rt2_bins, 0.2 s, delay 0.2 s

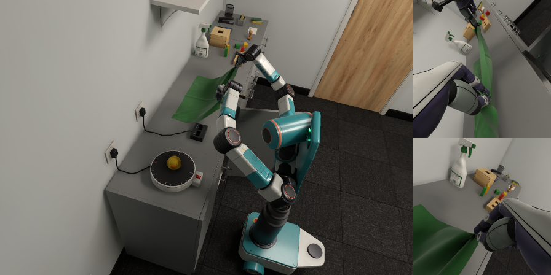R 480 -687 1046, 26 0 -97, 25 -97 6, 0, tips 14 45 121, 24 51 120, 6 54 123, -8 29 65, -17 31 57. L 483 -307 1045, 25 -1 -97, -24 97 -7, 0, tips 15 -41 122, 21 -53 120, 4 -48 123, -12 -48 120, -27 -49 106. Camera 303 941 2086, 13 -66 -74, -95 -28 9

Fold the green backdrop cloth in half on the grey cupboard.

0 128 128 129 128 128 129 255 128 128 128 128 128 128 128 128 128 128 128 128 128 128 128 128 128 129 127 128 128 254 128 128 128 128 128 128 128 128 128 128 128 128 128 128 128
